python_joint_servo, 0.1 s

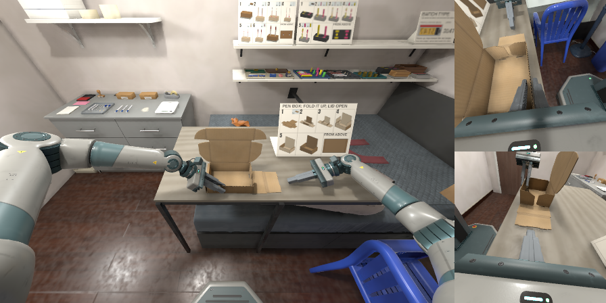R joints 35 52 -41 73 -57 78 -92, 586 -312 21, 0 88 -47, 100 0 0, 0. L joints 83 40 -113 110 -78 24 -37, 529 23 43, 0 -71 -70, -100 1 -1, 16. Torso joints 749. Base. Head 0 43. Camera 139 -2 639, 73 0 -68, 0 -100 0
right.servo_j([0.612, 0.910, -0.719, 1.282, -0.989, 1.360, -1.614])
right.gripper.move(0.000)
left.servo_j([1.451, 0.702, -1.975, 1.923, -1.366, 0.427, -0.644])
left.gripper.move(0.016)
torso.move(0.749)
base.move(0.000, 0.000, 0.000)
head.move(0.001, 0.749)

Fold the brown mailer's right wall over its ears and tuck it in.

left.servo_j([1.460, 0.698, -1.984, 1.925, -1.382, 0.427, -0.626])
head.move(0.000, 0.750)
